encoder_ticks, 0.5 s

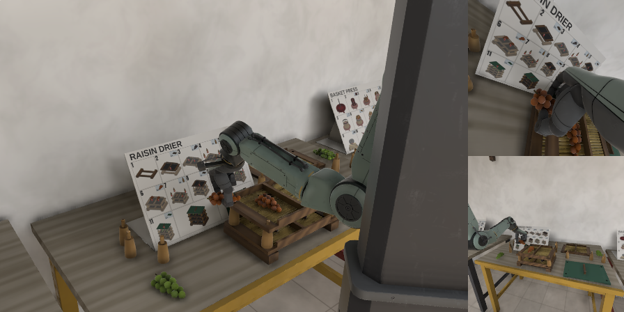R joints -54 7 96 -19 -75 26, 428 394 146, -2 -11 -99, 89 44 -6, 23, tips 23 27 129, 23 84 131, 8 54 76, -13 51 68. Torso joints 789. Base. Camera -660 245 782, 91 10 -41, 11 -99 1
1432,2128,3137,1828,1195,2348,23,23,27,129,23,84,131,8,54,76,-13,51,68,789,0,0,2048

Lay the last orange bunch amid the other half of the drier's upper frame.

1503,2147,3157,1772,1069,2482,7,23,31,127,23,80,129,8,54,76,-13,51,68,789,0,0,2048
